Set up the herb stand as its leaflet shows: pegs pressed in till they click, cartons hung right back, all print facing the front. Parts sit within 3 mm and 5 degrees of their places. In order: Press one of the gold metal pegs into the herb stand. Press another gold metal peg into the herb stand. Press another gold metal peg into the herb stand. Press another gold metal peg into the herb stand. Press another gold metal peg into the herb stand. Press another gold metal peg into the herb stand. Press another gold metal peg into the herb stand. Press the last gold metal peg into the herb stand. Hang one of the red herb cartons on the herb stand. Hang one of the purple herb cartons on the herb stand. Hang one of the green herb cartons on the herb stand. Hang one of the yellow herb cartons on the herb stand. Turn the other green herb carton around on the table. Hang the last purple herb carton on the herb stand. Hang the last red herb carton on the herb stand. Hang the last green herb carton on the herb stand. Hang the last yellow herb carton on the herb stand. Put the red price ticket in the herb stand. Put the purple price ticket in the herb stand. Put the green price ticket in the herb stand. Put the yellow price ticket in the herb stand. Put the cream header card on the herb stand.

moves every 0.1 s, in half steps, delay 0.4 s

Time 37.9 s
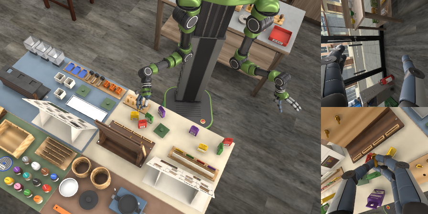C560 R499905474471578445444533576000t500494645i512511647m488502645e573875572 L745885469555550433469587539126t500575645i512426647m488426647e670877561

R427524421478494540500
R430514452477494542500
R436506473473494543500
R444500479472496541500
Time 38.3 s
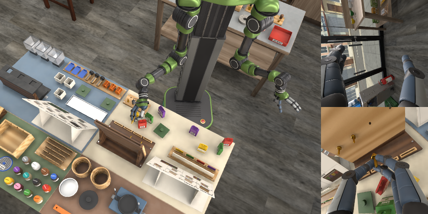C560 R489908453461563433436533569000t500494645i512511647m488502645e563877565 L745885469555550433469587539126t500575645i512426647m488426647e670877561

R452502470478498531500
R459506460485500521500
R471506465
R483504476
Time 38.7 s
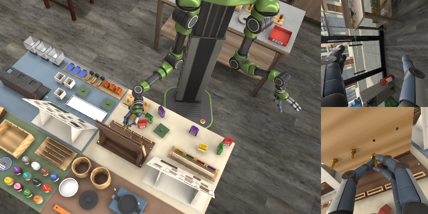C560 R478910444451543424427527563000t500494645i512511647m488502645e555876557 L745885469555550433469587539126t500575645i512426647m488426647e670877561

hold
hold
hold
hold
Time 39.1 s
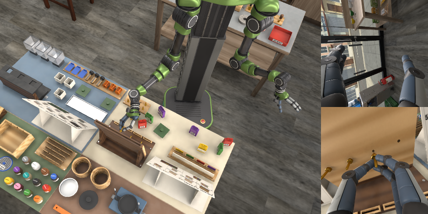C560 R472911438447531421424523560000t500494645i512511647m488502645e548875551 L745885469555550433469587539126t500575645i512426647m488426647e670877561

hold
hold
R498500499499498498500
R495500497499494498500
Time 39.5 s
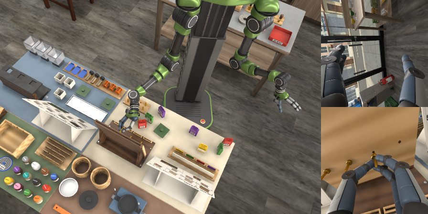C560 R472911437447531421424523560000t500494645i512511647m488502645e547875550 L745884470555550433469587539126t500575645i512426647m488426647e670877562

R495500497
hold
R496500495
R495500489
R492500486
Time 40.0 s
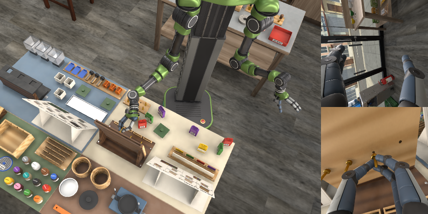C560 R471911436448531420423524559000t500494645i512511647m488502645e547875549 L745885469555550433469587539126t500575645i512426647m488426647e670877561

R491502484
hold
hold
hold
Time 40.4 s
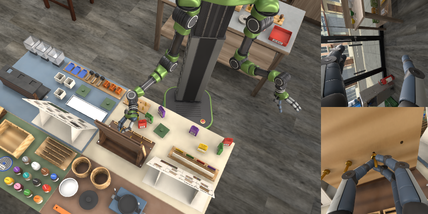C560 R470911435449531420422524558000t500494645i512511647m488502645e545874548 L745885469555550433469587539126t500575645i512426647m488426647e670877561

hold
R496500493
R492502486
R488502481
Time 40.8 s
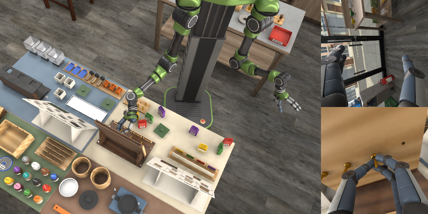C560 R470912434449531420422524558000t500495645i512511647m488502645e544874546 L745884470555550433469587539126t500575645i512426647m488426647e670877561

R488502479
hold
hold
hold
hold
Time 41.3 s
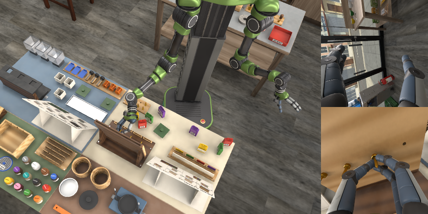C560 R469912433449531420422524558000t500495645i512511647m488502645e542873545 L745885470555550433469587539126t500575645i512426647m488426647e670877561

R497500497t500510495i500489496m500496498
R500498500t500501498i500495498m500503500
R501498502t500491500i500502499m500511501
R504498505t500488501i500505500m500513502
R516492527t500488502i500506501
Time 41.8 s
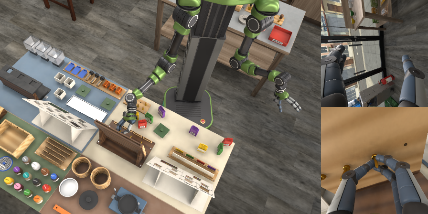C560 R468912432449531420423524559000t500495645i512511647m488502645e541873544 L745884470555550433469587538126t500575645i512426647m488426647e670877561

R530488552501500498500t500494501i500505501
R542482573506502492500t500498500i500502500
R549480582512504484500
R556478584520506475500i500499500
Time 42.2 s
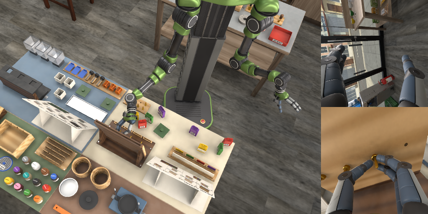C560 R468912431449531420422524558010t500486645i512514646m488512646e542873544 L745885469555550433469587539126t500575645i512426647m488426647e670877561

R559478583528508467500
R563480580531508462500
R564480577533510461500
R564482575532512459500
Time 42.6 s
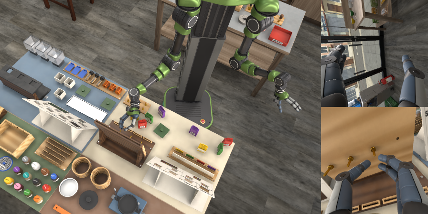C560 R474910442450537422424525560016t500483645i512517647m488516647e549876553 L745884470555550433469587538126t500575645i512426647m488426647e670877562

R564484575534512461500
R562490576534512461500
R560496576534512461500
R556502578534514461500
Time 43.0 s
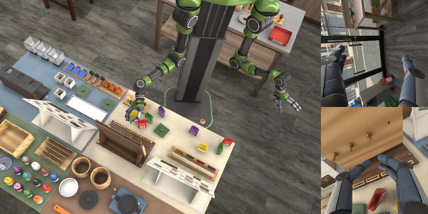C560 R484908455456558432432528568016t500483645i512516647m488516647e560877562 L745885469555550433469587539126t500575645i512426647m488426647e670877561

R553508581536514460500
R548516586537514462500
R545522591537514462500
R540528595537514464500
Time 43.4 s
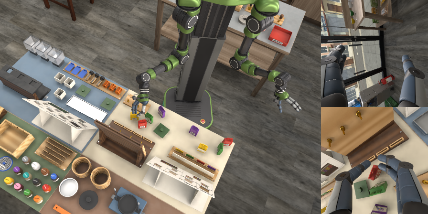C560 R494907467467578447443528577016t500483645i512516647m488516647e566876568 L745885469555550433469587539126t500575645i512426647m488426647e670877561

R538534595537514464500
R534540594537514464500
R530546589537514464500
R525552580537514464500
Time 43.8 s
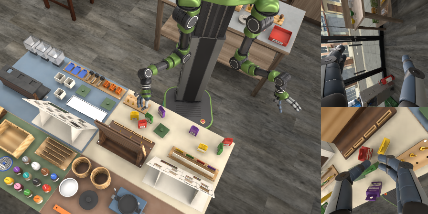C560 R502910481481592466454522586016t500483645i512516647m488516647e569876570 L745885469555550433469587539126t500575645i512426647m488426647e670877561

R521556567536514465500
R513562546529512471500
R508564527521508479500
R503550512513504488500
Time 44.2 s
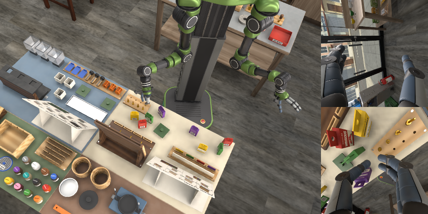C560 R508916496497599487465511593016t500483645i512516647m488516647e571876571 L745885469555550433469587539126t500575645i512426647m488426647e670877561

R501532504
hold
hold
hold
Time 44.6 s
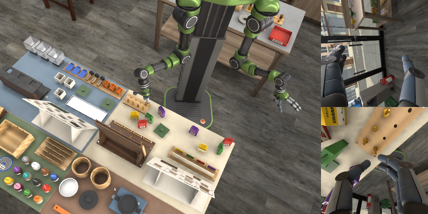C560 R510926503512599502471502596016t500483645i512516647m488516647e569876569 L745885469555550433469587539126t500575645i512426647m488426647e670877561

hold
R501510502
R501524502499502502500
R501542502
R499554502
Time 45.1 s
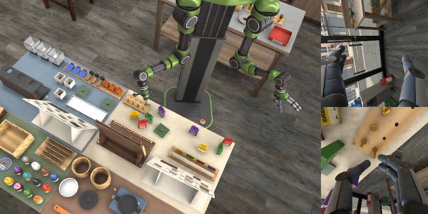C560 R510929504514599504472500596016t500483645i512516647m488516647e568876568 L745885469555550433469587539126t500575645i512426647m488426647e670877561

R499552502
R499542502
R501526502
R501512502
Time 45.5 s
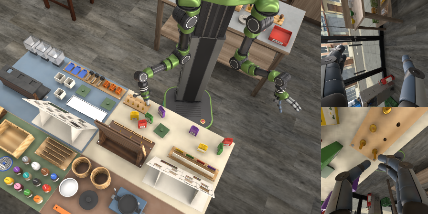C560 R510933503513599504472500596016t500483645i512516647m488516647e568876568 L745885469555550433469587539126t500575645i512426647m488426647e670877561

hold
Rt500504500i500495500m500496500
Rm500495500
Rt500504500i500494500m500495500
